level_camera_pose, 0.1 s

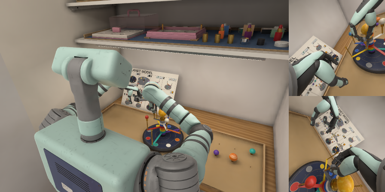R 21 550 843, 1 100 4, 23 -4 97, 8, tips 13 29 105, 20 49 105, 5 50 106. L -83 542 946, 8 98 -15, -89 0 -46, 32, tips 13 -9 105, 13 -69 105, 5 -36 63. Base. Camera 737, -3 48 88, 100 6 0
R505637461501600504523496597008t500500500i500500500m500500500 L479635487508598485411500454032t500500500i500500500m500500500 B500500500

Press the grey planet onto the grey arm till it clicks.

R505637461501600504523496597011t500498500i500501500m500502500
